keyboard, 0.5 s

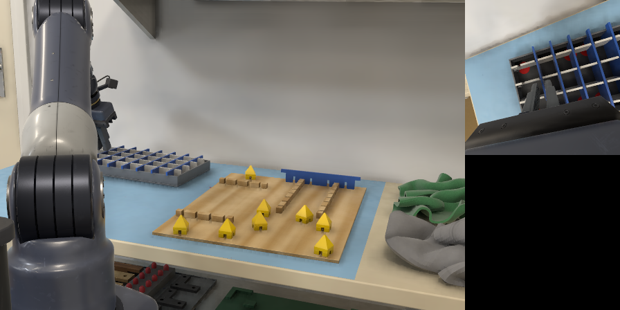R -326 314 1390, 17 91 39, 92 -1 -39, 15. Base. Camera 1171, 0 23 97, 100 -2 0

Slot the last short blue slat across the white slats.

> d60 r14 s16 e9 z2
